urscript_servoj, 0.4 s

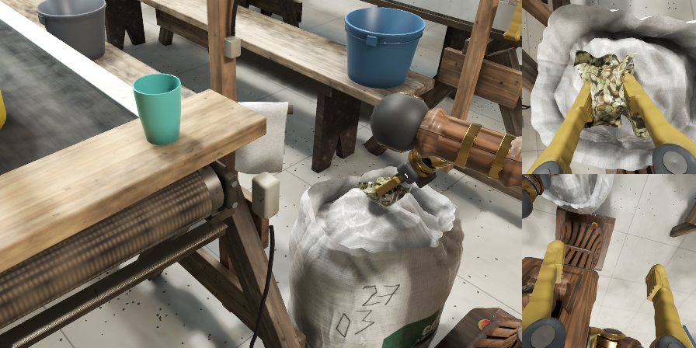R joints 132 36 86 101 127 103 -111, 375 -144 958, 0 0 -100, 0 -100 0, 100. L joints 98 21 56 113 46 68 114, 488 91 598, 57 5 -82, 9 -100 0, 28. Torso joints 136. Camera -31 983 1344, 59 -55 -59, -68 -74 1
servoj([2.3005, 0.6208, 1.4998, 1.7669, 2.2134, 1.7904, -1.9432]) # right
rq_move(0) # right
servoj([1.7188, 0.3691, 0.9752, 1.9675, 0.8074, 1.1854, 1.9847]) # left
rq_move(183) # left
set_torso([0.136])

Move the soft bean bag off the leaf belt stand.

servoj([1.7171, 0.3726, 0.9740, 1.9752, 0.7947, 1.1879, 1.9941]) # left
rq_move(66) # left
